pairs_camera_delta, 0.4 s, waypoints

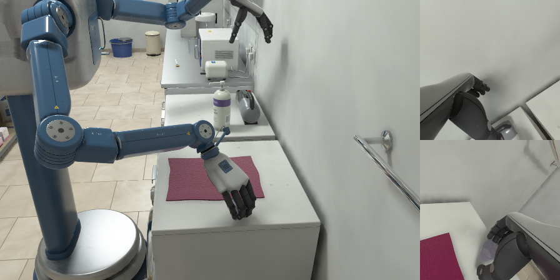R 94 217 1277, 13 82 55, 65 35 -67, 74, tips 22 18 177, 30 113 178, 6 114 178, -17 114 173, -39 117 155. L 179 -448 1652, -1 88 47, -100 3 -8, 136, tips 21 15 175, 30 -149 177, 6 -149 178, -18 -150 173, -40 -147 146. Camera 828, 0 -89 -47

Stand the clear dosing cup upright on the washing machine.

R: position x=+0 y=+2 z=+1 rotation rx=-0.1 ry=+0.1 rz=+0.0 grip=-3 thumb thumb_x=+0 thumb_y=+1 thumb_z=+0 index index_x=+0 index_y=-1 index_z=+0 middle middle_x=+0 middle_y=-1 middle_z=+0 ring ring_x=+0 ring_y=+0 ring_z=+0 little little_x=+0 little_y=+0 little_z=+0 | L: position x=+0 y=+0 z=+0 rotation rx=-0.1 ry=+0.0 rz=+0.0
